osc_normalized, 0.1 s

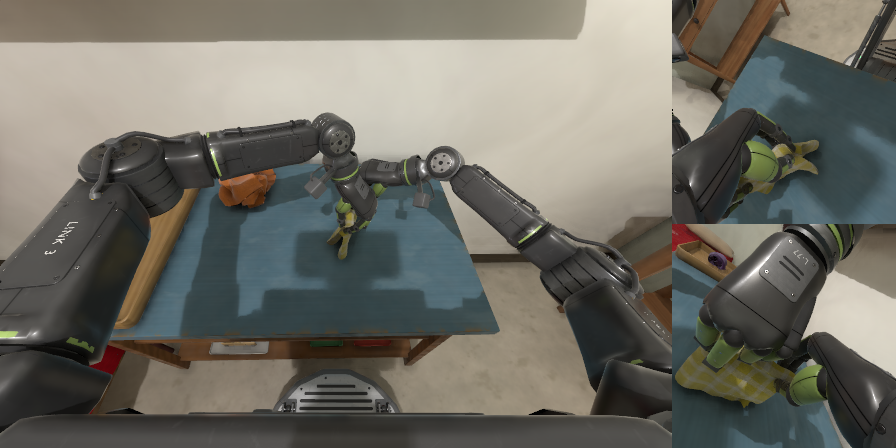R 550 -55 873, 13 36 -93, 32 87 38, 0, tips 16 41 123, 24 56 125, 6 55 125, -10 43 56, -22 42 51. L 461 -23 872, 11 30 -95, 33 89 32, 0, tips 16 -40 123, 24 -53 125, 7 -53 125, -10 -43 56, -22 -42 51. Base. Head 0 51. Camera 99 -1 1334, 62 0 -78, 0 -100 0

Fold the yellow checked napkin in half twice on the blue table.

[-0.014, -0.036, -0.027, 0.017, -0.005, 0.000, 1.00, 0.000, 0.000, 0.000, 0.000, 0.000, 0.000, 0.000, 0.000, 0.000, 0.000, 0.000, 0.000, 0.000, 0.000, 0.000, -0.015, -0.039, -0.025, 0.023, -0.005, 0.001, 1.00, 0.000, 0.000, 0.000, 0.000, 0.000, 0.000, 0.000, 0.000, 0.000, 0.000, 0.000, 0.000, 0.000, 0.000, 0.000, 0.000, 0.000, 0.000, 0.000, 0.000]
